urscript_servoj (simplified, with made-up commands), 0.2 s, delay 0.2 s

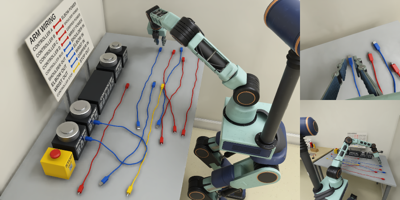R joints 0 49 -56 82 20 47 43, 496 -450 67, -2 -49 -87, -100 3 0, 25. Torso joints 206. Base. Camera 188 1059 1055, 17 -71 -68, -97 -24 0
servoj([0.0035, 0.8523, -0.9706, 1.4339, 0.3548, 0.8205, 0.7461])
rq_move(209)
set_torso([0.206])
set_base([0.000, 0.000, 0.0000])

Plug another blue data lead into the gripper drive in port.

servoj([0.0019, 0.8682, -0.9650, 1.4444, 0.3596, 0.7930, 0.7529])
set_base([0.000, 0.000, 0.0001])
